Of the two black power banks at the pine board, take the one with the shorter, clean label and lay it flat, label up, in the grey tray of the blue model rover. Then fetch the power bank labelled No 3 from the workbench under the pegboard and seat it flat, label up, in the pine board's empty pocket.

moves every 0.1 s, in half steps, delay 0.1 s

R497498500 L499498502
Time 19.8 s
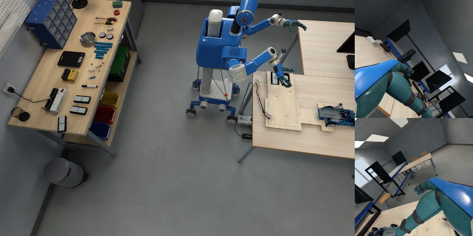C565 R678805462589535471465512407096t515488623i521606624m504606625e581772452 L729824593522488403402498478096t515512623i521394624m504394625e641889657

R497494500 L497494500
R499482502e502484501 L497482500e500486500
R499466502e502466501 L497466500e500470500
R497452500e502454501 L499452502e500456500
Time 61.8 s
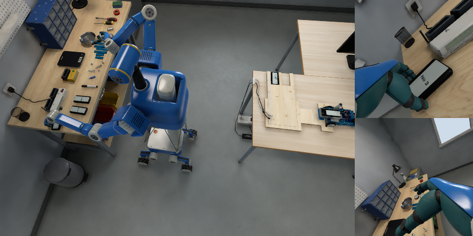C565 R346772537410535525531512594096t515488623i521606624m504606625e443740552 L247863412500600499600500498064t515496625i521417626m504418626e348831382

Lt501483499i500509499m500506498
Lt501470497i500516498m500510498
Lt502468496i500519497m501511498
Lt502467495i499521497m501513498
Lm501514498
hold
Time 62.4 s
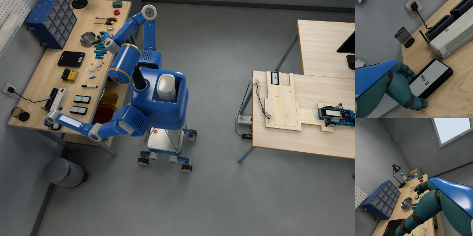C565 R346772537410535525531512594096t515488623i521606624m504606625e443740552 L247863412500600499600500498060t515493625i521418625m504419625e348831382

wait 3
L503496500
hold
hold
L502468497
L505442491502498501500
L511434470503496502500
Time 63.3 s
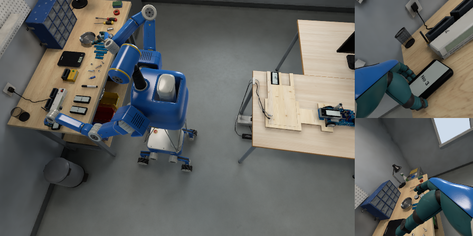C565 R346772537410535525531512594096t515488623i521606624m504606625e443740552 L247859412500600500600500498060t516493625i521418626m504419625e348830381

L522450443504492501500
L533468414506488502500
L538478395507486503500
L543488386509486505500
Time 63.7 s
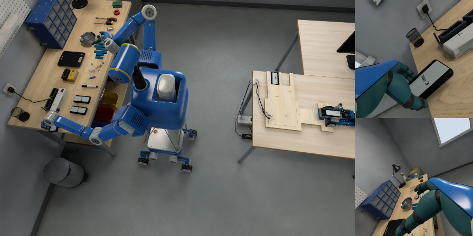C565 R346772537410535525530512594096t515488623i521606624m504606625e443740552 L252852398498600503600502505060t516493625i521419626m504419625e351835373

L544488384509484505500
L544488384509484505500
L543486386507484503500
L544486384507484503500
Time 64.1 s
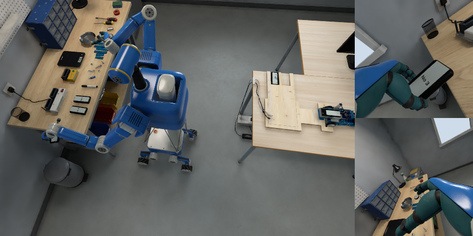C565 R346772537410535525530512594096t515488623i521606624m504606625e443740552 L260850376494599508599505516060t516493625i521419626m504419625e360842361

L544488384509484505500
L544488387509484505500
L543488386507484503500
L543488388507484503500
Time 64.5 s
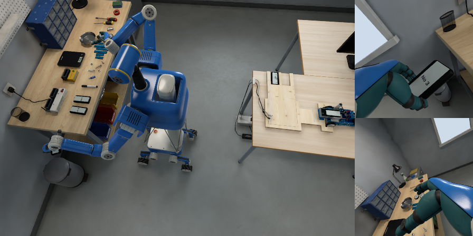C565 R346772537410535525530512595096t515488623i521606624m504606625e443740552 L269849354489599513596507527060t516494625i521419626m504419625e368846351

L544488387509484505500
L544488387509484505500
L543486388506484505500
L543486386506484505500
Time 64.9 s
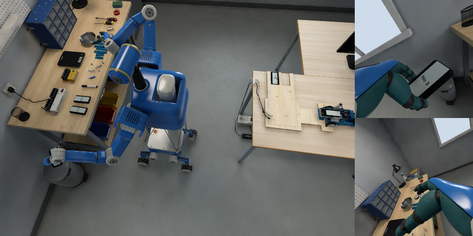C565 R346772537410535525530512595096t515488623i521606624m504606625e443740552 L277847332485597517593508537060t516494625i521419626m504419625e376847342

L544488387507484503500
L544488387509484505500
L543488388509484505500
L544486387508484506500
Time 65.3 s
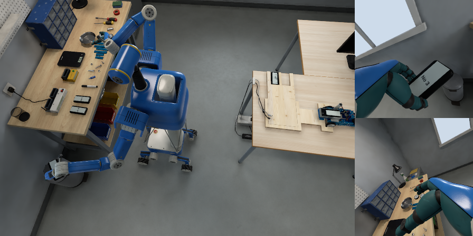C565 R346772537410535525530512595096t515488623i521606624m504606625e443740552 L284846313480596520588509546060t516494625i521419626m504419625e380846337

L543486388506484505500
L546488388506484505500
L542488396506486505500
L529490431505490504500
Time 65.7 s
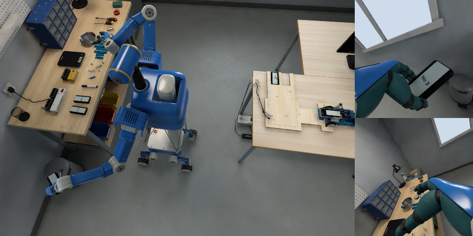C565 R346772537410535525530512595096t515488623i521606624m504606625e443739552 L292844291475594522583509555060t516494625i521419626m504419625e385844330

L512492472
hold
L502494504
Lt501467495i500521496m500513497
